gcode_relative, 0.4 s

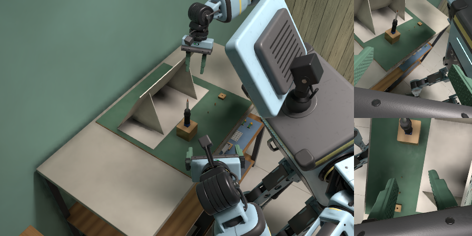R 264 -410 256, 18 25 -95, 82 -57 0, 45. L 411 58 383, -36 -80 -48, -93 36 10, 110. Base. Camera 691 540 1103, -24 -64 -73, -94 35 0

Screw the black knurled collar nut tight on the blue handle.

M2
